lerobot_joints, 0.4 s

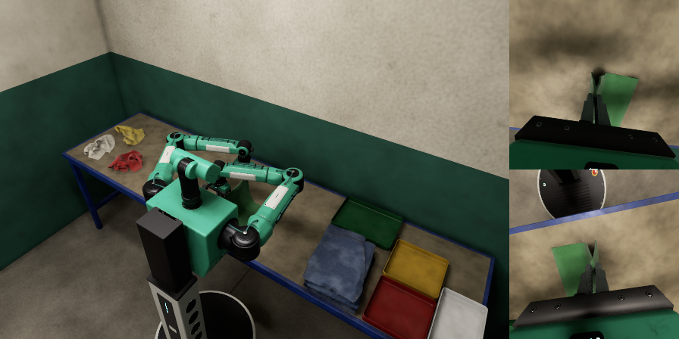R joints 94 0 -91 111 94 -87 111, 361 123 183, -1 -1 -100, 1 100 -1, 7. L joints 91 34 -89 102 91 -91 -113, 577 121 183, 0 -1 -100, -1 -100 1, 4. Torso joints 619. Base. Camera -639 -777 1470, 64 44 -63, 56 -83 0
{"right_j1.pos": 94.4, "right_j2.pos": 0.0, "right_j3.pos": -91.3, "right_j4.pos": 110.7, "right_j5.pos": 93.8, "right_j6.pos": -87.5, "right_j7.pos": 111.2, "right_grip.pos": 6, "left_j1.pos": 91.1, "left_j2.pos": 33.8, "left_j3.pos": -89.3, "left_j4.pos": 101.6, "left_j5.pos": 91.2, "left_j6.pos": -90.7, "left_j7.pos": -113.1, "left_grip.pos": 4, "t1.pos": 619.1, "forward.pos": 0.0, "left.pos": 0.0, "turn_left.pos": 0.0}

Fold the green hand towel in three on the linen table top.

{"right_j1.pos": 92.9, "right_j2.pos": -2.4, "right_j3.pos": -92.9, "right_j4.pos": 108.3, "right_j5.pos": 91.8, "right_j6.pos": -86.3, "right_j7.pos": 111.2, "right_grip.pos": 7, "left_j1.pos": 90.3, "left_j2.pos": 35.9, "left_j3.pos": -91.1, "left_j4.pos": 102.4, "left_j5.pos": 89.9, "left_j6.pos": -88.8, "left_j7.pos": -114.5, "left_grip.pos": 0, "t1.pos": 617.6, "forward.pos": 0.1, "left.pos": -0.2, "turn_left.pos": 0.0}
